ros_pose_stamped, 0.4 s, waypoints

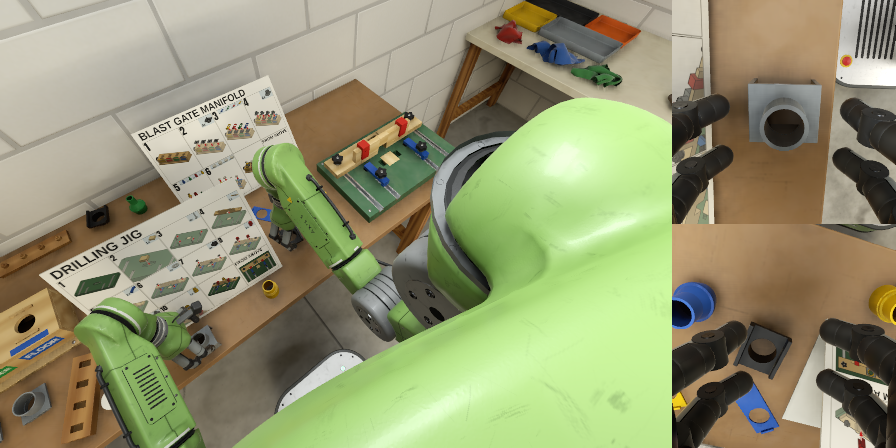R 431 -181 155, 0 0 -100, -30 95 0, 44, tips 18 -30 147, 18 30 147, -18 29 147, -18 -29 146. L 382 151 71, 0 -14 -99, -100 -1 0, 67, tips 18 42 146, 18 -41 147, -18 -42 146, -18 42 146. Base. Camera 85 -41 816, 40 -31 -86, -61 -79 0
right_pose: {position: {x: 0.4313, y: -0.1808, z: 0.1551}, orientation: {x: -0.154, y: 0.988, z: -0.001, w: 0.001}}
right_gripper: {position: 0.0439}
right_thumb: {thumb_x: 0.0184, thumb_y: -0.0299, thumb_z: 0.1467}
right_index: {index_x: 0.0184, index_y: 0.0300, index_z: 0.1469}
right_middle: {middle_x: -0.0184, middle_y: 0.0293, middle_z: 0.1466}
right_ring: {ring_x: -0.0184, ring_y: -0.0294, ring_z: 0.1465}
left_pose: {position: {x: 0.3823, y: 0.1512, z: 0.0705}, orientation: {x: 0.709, y: -0.702, z: 0.048, w: 0.050}}
left_gripper: {position: 0.0674}
left_thumb: {thumb_x: 0.0182, thumb_y: 0.0419, thumb_z: 0.1464}
left_index: {index_x: 0.0184, index_y: -0.0415, index_z: 0.1468}
left_middle: {middle_x: -0.0184, middle_y: -0.0419, middle_z: 0.1463}
left_ring: {ring_x: -0.0184, ring_y: 0.0417, ring_z: 0.1464}
base: {forward: 0.0000, left: 0.0000, turn_left: 0.000}

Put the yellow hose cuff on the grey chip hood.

right_pose: {position: {x: 0.4314, y: -0.1807, z: 0.1551}, orientation: {x: -0.154, y: 0.988, z: -0.001, w: 0.001}}
right_gripper: {position: 0.0438}
right_thumb: {thumb_x: 0.0184, thumb_y: -0.0297, thumb_z: 0.1467}
right_index: {index_x: 0.0184, index_y: 0.0301, index_z: 0.1468}
right_middle: {middle_x: -0.0184, middle_y: 0.0291, middle_z: 0.1466}
right_ring: {ring_x: -0.0184, ring_y: -0.0291, ring_z: 0.1464}
left_pose: {position: {x: 0.3811, y: 0.1500, z: 0.0310}, orientation: {x: 0.709, y: -0.702, z: 0.049, w: 0.049}}
left_gripper: {position: 0.0676}
left_thumb: {thumb_x: 0.0182, thumb_y: 0.0414, thumb_z: 0.1464}
left_index: {index_x: 0.0184, index_y: -0.0413, index_z: 0.1468}
left_middle: {middle_x: -0.0184, middle_y: -0.0415, middle_z: 0.1463}
left_ring: {ring_x: -0.0184, ring_y: 0.0413, ring_z: 0.1464}
